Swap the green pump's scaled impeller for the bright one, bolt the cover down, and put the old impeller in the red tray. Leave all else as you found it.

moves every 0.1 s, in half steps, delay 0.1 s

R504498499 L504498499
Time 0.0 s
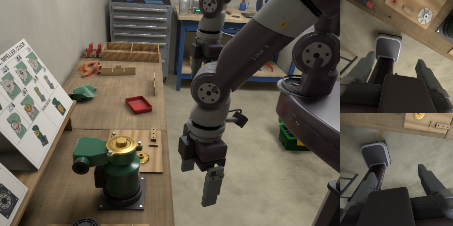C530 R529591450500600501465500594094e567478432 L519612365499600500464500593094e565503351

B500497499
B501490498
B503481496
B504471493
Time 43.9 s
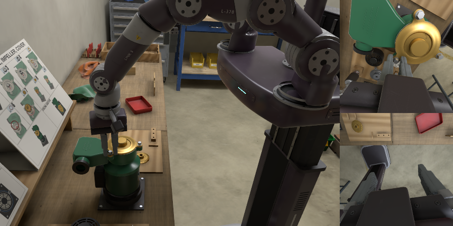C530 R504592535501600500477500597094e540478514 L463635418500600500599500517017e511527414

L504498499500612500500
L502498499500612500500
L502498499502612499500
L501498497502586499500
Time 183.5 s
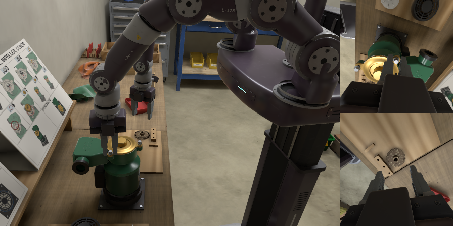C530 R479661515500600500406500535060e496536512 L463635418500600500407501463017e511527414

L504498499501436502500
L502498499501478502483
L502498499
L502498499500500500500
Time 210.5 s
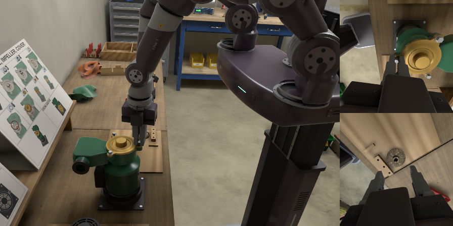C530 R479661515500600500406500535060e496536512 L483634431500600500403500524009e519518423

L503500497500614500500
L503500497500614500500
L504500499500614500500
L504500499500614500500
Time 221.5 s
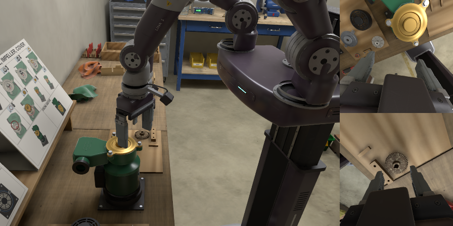C530 R479675515500600500406500535037e494550512 L482619416500600500554501584094e525506412

R502530499
R502528499
R502522499
R502516499
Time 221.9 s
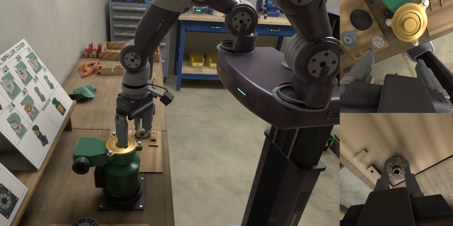C530 R479681515500600500406500535036e494556512 L481618416500600500554501584094e525506412

R502514499
hold
hold
R502498499
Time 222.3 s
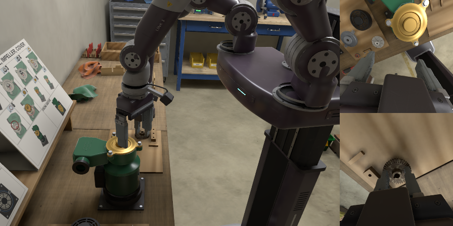C530 R479684515500600500406500535036e494558512 L481618416500600500554501584094e525506412

hold
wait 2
R501498497502500499464
hold
R502498499
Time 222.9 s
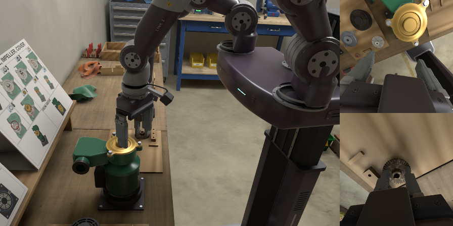C530 R479684515500600500406500535021e494558511 L482618416500600500554501584094e525506412

hold
R502490499
R502476499
R502454499
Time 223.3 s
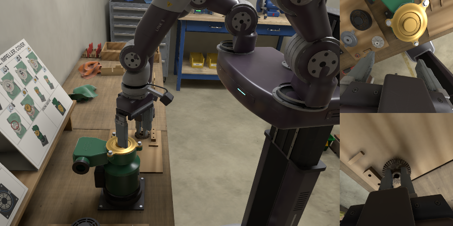C530 R479683515500600500406500535021e494556511 L481618416500600500554501584094e525506412

R502428499 L503498497
R499416511
R499418530
R496434552
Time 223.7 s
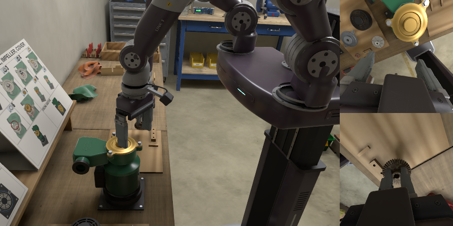C530 R479667517500600501406500535021e495540514 L481618415500600500554500584094e524506412

R489456577
R488478592500500500500
R486494599
R487504601
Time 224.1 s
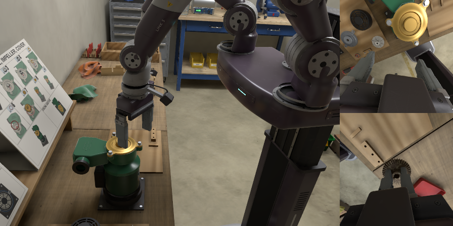C530 R477660532500600500406500535021e498536523 L481618415500600500554500584094e524506412

R487506601
R487504601
R487502601
R487504597
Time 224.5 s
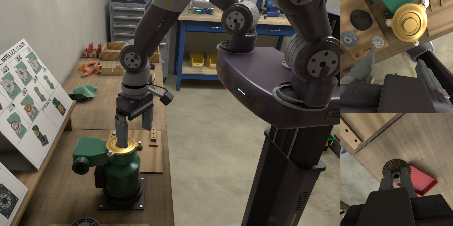C530 R474661557500600500406501535021e501543540 L481618415500600500554501584094e525506412

R488504592501500502500
R491502576
R494500552
R497498530
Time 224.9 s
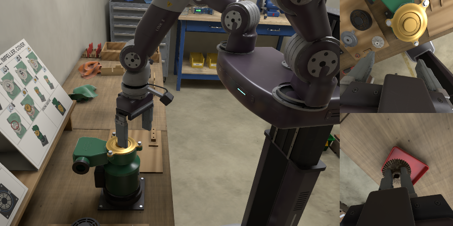C530 R471663575500600499406500535021e504550548 L481618416500600500554501584094e525506412

hold
R503496501
hold
hold
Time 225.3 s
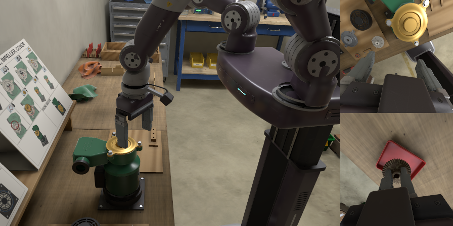C530 R471663578500600500406500535021e504551549 L481618415500600500554500584094e524506412

hold
R502496499
hold
R504496499
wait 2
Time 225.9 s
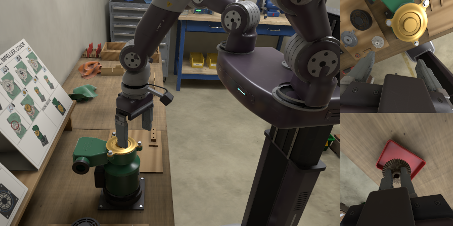C530 R471663578500600500406500535021e504551549 L481618415500600500554501584094e524506412

hold
R500510506
R497526516
R496548520
R495564523
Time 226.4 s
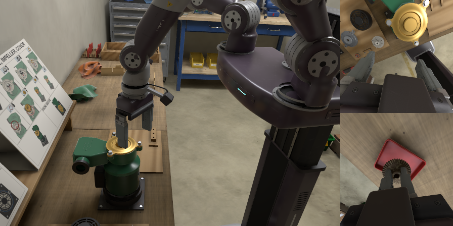C530 R471667581500600500406500535021e505560550 L481618415500600500554501584094e524506412

R498562513
R501550502
R501536497
R501522497
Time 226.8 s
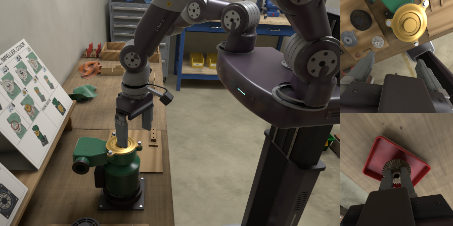C530 R470680583500600499407501536021e506573550 L481618416500600500554501584094e525506412

R502516499
R502514499
R503510497
hold
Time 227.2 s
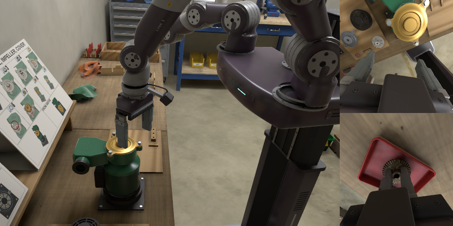C530 R470685583500600500407500535021e507579549 L481618415500600500554501584094e524506412

hold
hold
R501498497
R502498499500500500515
hold
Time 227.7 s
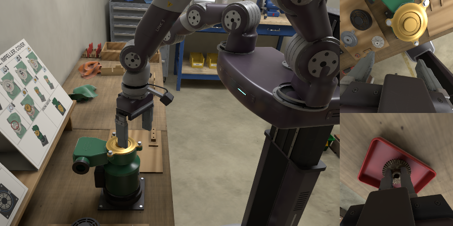C530 R470685583500600500406500535021e507579549 L481618415500600500554501584094e524506412

hold
R503498497
hold
hold
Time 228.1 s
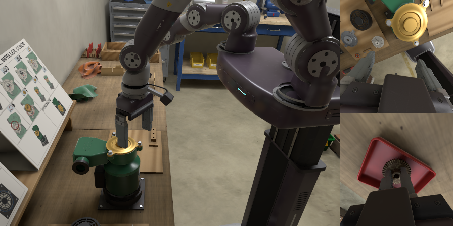C530 R470685583500600500406500535036e507579549 L481618415500600500554501584094e524506412

R502494499
R502484499
R504472499501500502540
R503454497501500502540
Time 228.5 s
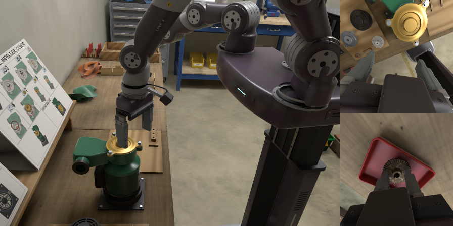C530 R470682583500600500406500535066e507575549 L481618415500600500554501584094e524506412

R505436496500500500528
R511422490
R518414484
R523418480
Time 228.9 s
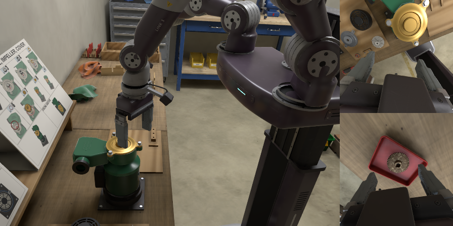C530 R472667581499600501406499535094e505556550 L481618415500600500554500584094e524506412

R523428480
R518448486
R513466489
R509482495
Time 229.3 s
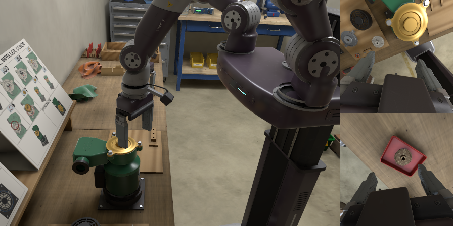C530 R475656578499600500406499535094e507544549 L482618415500600500554500584094e524506412

hold
hold
hold
hold
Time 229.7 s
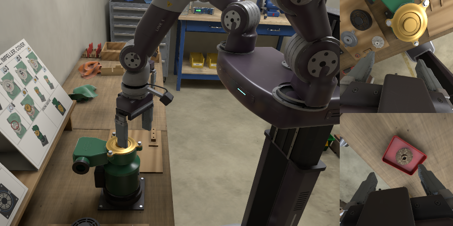C530 R476655578500600500406500535094e507542549 L481618415500600500554501584094e524506412

hold
hold
hold
hold
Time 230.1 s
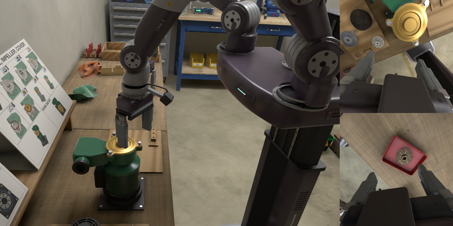C530 R476655578500600500406500535094e507542549 L481618415500600500554501584094e524506412

hold
hold
hold
hold
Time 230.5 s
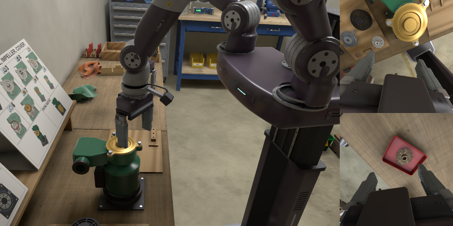C530 R476655578500600500406500535094e507542549 L481618415500600500554501584094e524506412

done
